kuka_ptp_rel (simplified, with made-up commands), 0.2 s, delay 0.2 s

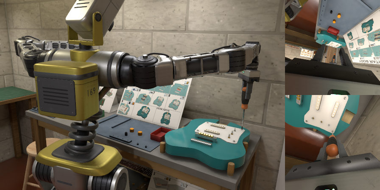R joints 106 62 -104 52 -84 94 -123, 481 -549 223, 0 0 -100, 92 38 0, 29. L joints 105 57 -99 124 -58 48 -33, 359 59 265, 0 -71 -70, 100 0 0, 46. Torso joints 472. Base. Camera -687 -487 503, 90 34 -26, 36 -93 1

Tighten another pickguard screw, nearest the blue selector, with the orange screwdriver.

R: PTP_REL {A1 0.08, A2 -0.03, A3 -0.06, A4 -0.05, A5 -0.21, A6 -0.07, A7 22.36}
R: GRIP(0.2)
L: PTP_REL {A1 0.05, A2 -0.03, A3 0.01, A4 0.01, A5 0.00, A6 0.01, A7 0.07}
